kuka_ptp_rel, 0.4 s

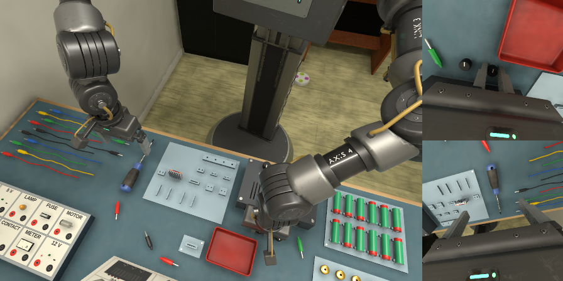R joints 103 13 -123 77 -63 19 -37, 606 -172 162, 0 0 -100, 20 -98 0, 110. L joints 85 20 -122 70 -57 7 -25, 592 237 13, 0 0 -100, 20 -98 0, 23. Torso joints 780. Base. Camera 777 200 719, -45 -28 -85, -50 86 -2

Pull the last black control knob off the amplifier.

R: PTP_REL {A1 0.26, A2 0.05, A3 0.07, A4 0.14, A5 -0.15, A6 0.15, A7 0.03}
L: PTP_REL {A1 1.31, A2 0.16, A3 -0.76, A4 1.25, A5 0.11, A6 0.60, A7 0.95}
L: GRIP(33.9)
SET_torso({t1 -2.4})
